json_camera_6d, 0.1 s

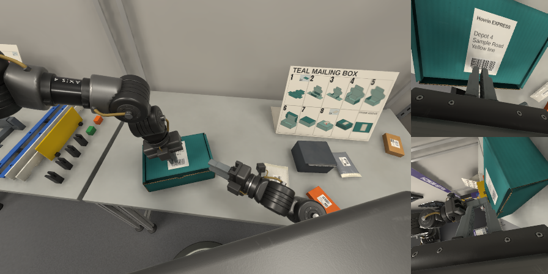R 24 94 565, -82 -35 45, 12 67 73, 21. L -114 80 612, 17 57 80, 96 -28 0, 5. Head -14 52. Camera 649, 0 -61 -79
{"right": {"position": [0.024, 0.094, 0.565], "rotation": [0.556, -0.655, 0.511, 0.116, 0.670, 0.733], "gripper": 0.021}, "left": {"position": [-0.114, 0.080, 0.612], "rotation": [-0.222, -0.770, 0.598, 0.960, -0.280, -0.004], "gripper": 0.005}, "head": [-0.246, 0.909]}

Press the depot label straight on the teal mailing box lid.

{"right": {"position": [0.047, 0.090, 0.569], "rotation": [0.519, -0.674, 0.526, 0.119, 0.666, 0.736], "gripper": 0.050}, "left": {"position": [-0.157, 0.063, 0.586], "rotation": [-0.222, -0.770, 0.598, 0.960, -0.280, -0.004], "gripper": 0.045}, "head": [-0.247, 0.909]}
